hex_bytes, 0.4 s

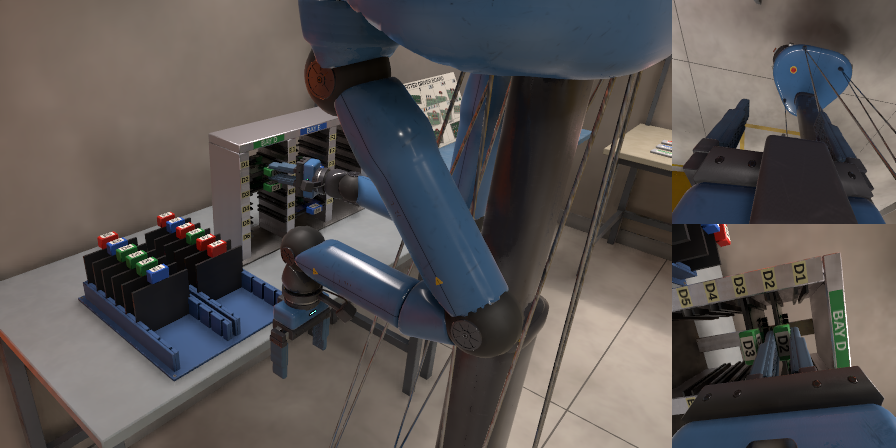R -136 545 1359, -94 -1 35, 1 -100 0, 20. L -31 667 775, 0 100 0, 65 0 76, 94. Base. Camera 792, 2 45 89, 100 -5 0

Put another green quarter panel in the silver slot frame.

8068047F8800800800A78800800800800800800000800800800
